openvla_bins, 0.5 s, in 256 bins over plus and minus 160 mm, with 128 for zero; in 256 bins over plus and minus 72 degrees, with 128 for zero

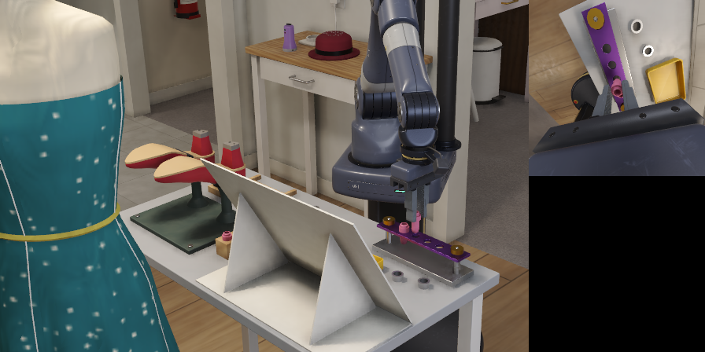R 314 77 1672, 6 92 40, -78 29 -56, 21. Camera 1663, -6 -92 -40

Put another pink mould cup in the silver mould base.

130 140 133 128 128 128 37
